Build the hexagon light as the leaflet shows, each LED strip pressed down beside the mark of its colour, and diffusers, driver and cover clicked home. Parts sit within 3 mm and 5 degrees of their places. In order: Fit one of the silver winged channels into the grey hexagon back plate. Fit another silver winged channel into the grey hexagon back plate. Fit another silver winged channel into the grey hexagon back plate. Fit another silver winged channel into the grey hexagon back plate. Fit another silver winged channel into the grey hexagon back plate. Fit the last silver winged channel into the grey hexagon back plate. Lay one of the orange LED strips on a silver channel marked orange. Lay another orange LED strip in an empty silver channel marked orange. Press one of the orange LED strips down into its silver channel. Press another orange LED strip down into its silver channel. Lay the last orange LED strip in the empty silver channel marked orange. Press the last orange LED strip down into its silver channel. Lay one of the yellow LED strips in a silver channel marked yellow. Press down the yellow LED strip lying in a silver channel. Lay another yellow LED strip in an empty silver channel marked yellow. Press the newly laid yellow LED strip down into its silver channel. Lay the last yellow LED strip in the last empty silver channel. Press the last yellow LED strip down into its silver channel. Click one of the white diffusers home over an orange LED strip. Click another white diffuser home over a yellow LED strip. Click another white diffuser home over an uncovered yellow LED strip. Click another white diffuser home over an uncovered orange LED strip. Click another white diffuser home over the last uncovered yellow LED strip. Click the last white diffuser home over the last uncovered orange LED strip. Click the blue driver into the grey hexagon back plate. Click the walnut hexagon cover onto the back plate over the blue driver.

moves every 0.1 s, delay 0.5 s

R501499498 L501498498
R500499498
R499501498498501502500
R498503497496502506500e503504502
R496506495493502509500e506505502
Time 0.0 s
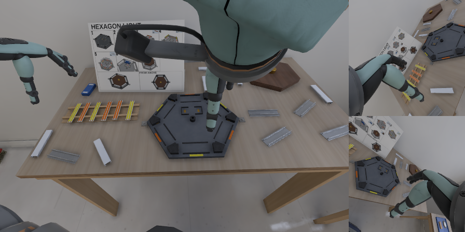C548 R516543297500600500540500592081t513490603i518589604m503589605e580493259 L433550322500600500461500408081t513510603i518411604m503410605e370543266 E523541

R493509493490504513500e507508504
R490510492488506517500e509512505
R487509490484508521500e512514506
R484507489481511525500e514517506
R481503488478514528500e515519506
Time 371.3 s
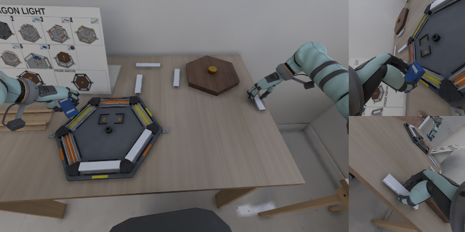C554 R587617360499600500400499493021t513523604i518556605m504557605e607566293 L417600334481596523424500436031t512483604i518439605m503439605e374575247 E492546

R460487493500495501500
R459491491500495501500
R458494490500495501500
R458496491500495501500
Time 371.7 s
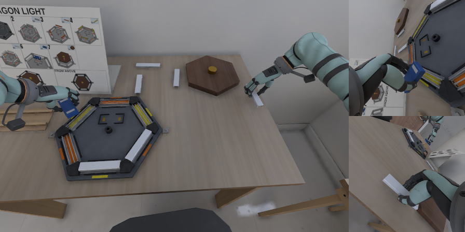C554 R579609359499600501401499489021t513523604i518556605m504557605e609563292 L417600334481596523424500436031t512483604i518439605m503439605e374575247 E492546

R459496492500495502500
R458497491501495502500
R457498490501495501500
R458498490500495501500
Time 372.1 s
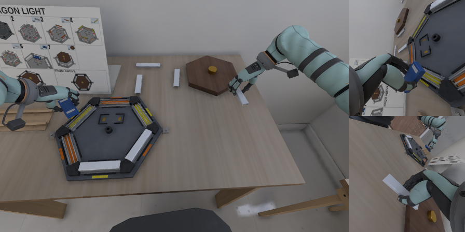C554 R561604356498600501402499482021t513523604i518556605m504557605e608563294 L417600334481596523424500436031t512483604i518439605m503439605e375575247 E492546

R458497490500495501500
R458498490501495501500
R458499491501495501500
R458498491501495501500
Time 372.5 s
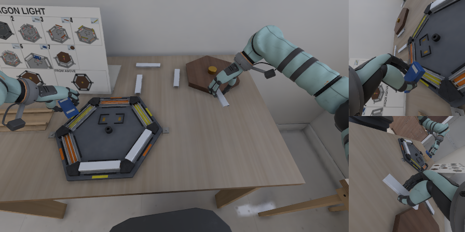C554 R541603352497600501403497474021t513523604i518556605m504557605e602565298 L417600334481596523424500436031t512483604i518439605m503439605e375575247 E492546

R458498490501495501500e472500511
R459500490500495502500
R460501490500495502500
R459502491501495501500
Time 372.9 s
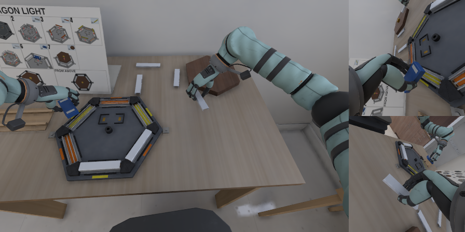C554 R522603349496600502406497467021t513523604i518556605m504557605e593567303 L417601334481596523424500436031t512483604i518439605m503439605e375575247 E492546

R460502492501495501500
R462501492501495501500
R465502492501496501500
R472503492501497501500m500497499
